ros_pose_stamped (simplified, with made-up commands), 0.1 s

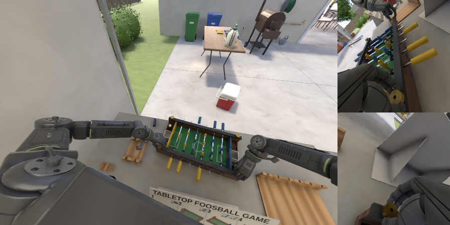R 399 -259 100, 0 0 -100, -95 32 0, 19, tips 12 21 104, 20 53 105, 5 52 105, -9 34 54, -18 33 49. L 385 190 100, 0 0 -100, -41 91 0, 19, tips 13 -24 104, 20 -55 105, 5 -57 105, -8 -34 53, -18 -33 49. Base. Camera 128 29 746, 62 24 -75, 36 -93 0
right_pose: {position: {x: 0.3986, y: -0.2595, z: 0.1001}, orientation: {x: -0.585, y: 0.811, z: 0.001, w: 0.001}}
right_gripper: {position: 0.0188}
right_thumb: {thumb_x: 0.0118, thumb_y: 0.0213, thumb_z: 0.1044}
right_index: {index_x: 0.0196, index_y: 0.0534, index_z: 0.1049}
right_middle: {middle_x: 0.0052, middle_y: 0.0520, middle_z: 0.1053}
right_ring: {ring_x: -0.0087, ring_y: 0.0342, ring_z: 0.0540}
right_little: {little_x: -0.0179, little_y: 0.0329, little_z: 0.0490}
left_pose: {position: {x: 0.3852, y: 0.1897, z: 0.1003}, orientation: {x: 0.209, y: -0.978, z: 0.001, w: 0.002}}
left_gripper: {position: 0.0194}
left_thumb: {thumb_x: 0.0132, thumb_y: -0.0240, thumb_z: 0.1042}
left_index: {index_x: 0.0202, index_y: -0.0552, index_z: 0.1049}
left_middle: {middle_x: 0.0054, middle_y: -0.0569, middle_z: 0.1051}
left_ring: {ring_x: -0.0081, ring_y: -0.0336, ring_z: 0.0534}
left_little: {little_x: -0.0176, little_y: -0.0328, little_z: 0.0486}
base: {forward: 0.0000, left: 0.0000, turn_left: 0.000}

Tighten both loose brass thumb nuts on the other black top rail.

right_pose: {position: {x: 0.3985, y: -0.2600, z: 0.1007}, orientation: {x: -0.322, y: 0.947, z: 0.001, w: 0.000}}
right_gripper: {position: 0.0038}
right_thumb: {thumb_x: 0.0138, thumb_y: 0.0323, thumb_z: 0.1024}
right_index: {index_x: 0.0186, index_y: 0.0484, index_z: 0.1039}
right_middle: {middle_x: 0.0052, middle_y: 0.0464, middle_z: 0.1032}
right_ring: {ring_x: -0.0087, ring_y: 0.0342, ring_z: 0.0520}
right_little: {little_x: -0.0169, little_y: 0.0329, little_z: 0.0470}
left_pose: {position: {x: 0.3850, y: 0.1898, z: 0.1008}, orientation: {x: 0.209, y: -0.978, z: 0.000, w: 0.001}}
left_gripper: {position: 0.0040}
left_thumb: {thumb_x: 0.0132, thumb_y: -0.0320, thumb_z: 0.1022}
left_index: {index_x: 0.0192, index_y: -0.0512, index_z: 0.1039}
left_middle: {middle_x: 0.0054, middle_y: -0.0529, middle_z: 0.1041}
left_ring: {ring_x: -0.0081, ring_y: -0.0336, ring_z: 0.0514}
left_little: {little_x: -0.0176, little_y: -0.0328, little_z: 0.0466}
base: {forward: 0.0001, left: 0.0000, turn_left: 0.000}
